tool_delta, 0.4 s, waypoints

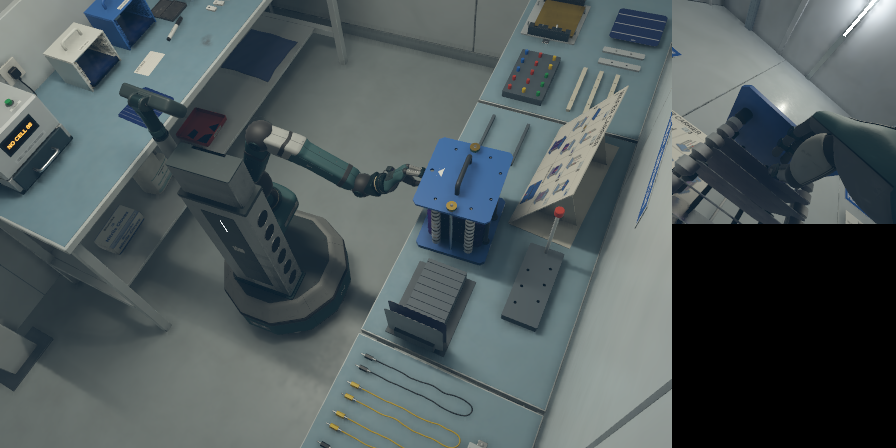R 60 1381 956, 91 14 -38, 13 -99 -5, 10, tips 15 34 124, 24 59 125, 6 59 125. Base. Camera 1564, -14 85 52, 99 16 0

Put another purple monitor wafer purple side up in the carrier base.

R506495470501500498501t500500500i500500500m500500500 B500500500
